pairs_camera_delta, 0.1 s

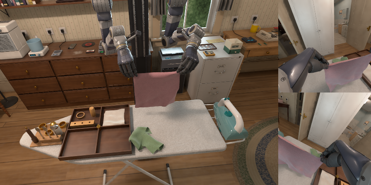R -24 -94 853, 31 84 45, 9 44 -89, 0, tips 16 42 124, 23 50 126, 4 46 125, -13 47 121, -28 49 109. L 209 -114 861, -48 81 35, -10 -44 89, 0, tips 14 -44 125, 23 -50 126, 4 -52 126, -13 -47 121, -27 -49 110. Base. Camera 1649, -5 -77 -64

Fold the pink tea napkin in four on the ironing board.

R: position x=-1 y=+0 z=+0 rotation rx=+0.1 ry=-0.1 rz=+0.0 thumb thumb_x=+1 thumb_y=+18 thumb_z=-8 index index_x=-3 index_y=-12 index_z=-5 middle middle_x=+1 middle_y=-5 middle_z=-2 ring ring_x=+0 ring_y=+0 ring_z=+0 little little_x=+0 little_y=+1 little_z=+0 | L: position x=+1 y=+0 z=+0 rotation rx=+0.0 ry=+0.1 rz=-0.1 thumb thumb_x=+3 thumb_y=-22 thumb_z=-8 index index_x=-2 index_y=+11 index_z=-4 middle middle_x=+1 middle_y=+6 middle_z=-3 ring ring_x=+0 ring_y=+0 ring_z=+0 little little_x=+0 little_y=+0 little_z=+0
